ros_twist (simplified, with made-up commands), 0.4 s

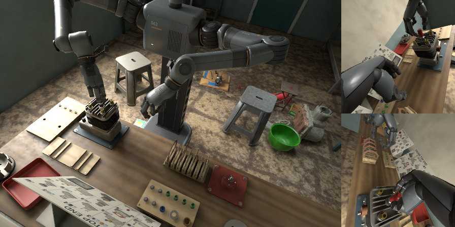R 534 -104 234, 0 0 -100, 64 77 0, 31, tips 17 23 124, 26 70 125, 6 70 125, -13 41 63. L 505 144 243, 0 0 -100, -83 56 0, 47, tips 17 -15 124, 26 -78 125, 6 -78 125, -13 -40 66. Base. Camera 1014 399 832, -65 -24 -72, -43 90 9

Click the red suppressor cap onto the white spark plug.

right_twist: {linear: {x: 0.000, y: 0.000, z: 0.007}, angular: {x: 0.00, y: 0.00, z: 0.00}}
right_gripper: {position: 0.030}
right_thumb: {thumb_x: 0.000, thumb_y: 0.000, thumb_z: 0.000}
right_index: {index_x: 0.000, index_y: 0.000, index_z: 0.000}
right_middle: {middle_x: 0.000, middle_y: 0.000, middle_z: 0.000}
right_ring: {ring_x: 0.000, ring_y: -0.001, ring_z: 0.002}
left_twist: {linear: {x: 0.000, y: 0.000, z: 0.000}, angular: {x: 0.00, y: 0.00, z: 0.00}}
left_gripper: {position: 0.047}
left_thumb: {thumb_x: 0.000, thumb_y: 0.000, thumb_z: 0.000}
left_index: {index_x: 0.000, index_y: 0.000, index_z: 0.000}
left_middle: {middle_x: 0.000, middle_y: 0.000, middle_z: 0.000}
left_ring: {ring_x: 0.000, ring_y: 0.000, ring_z: 0.000}
cmd_vel: {linear: {x: 0.000, y: 0.000}, angular: {z: 0.000}}
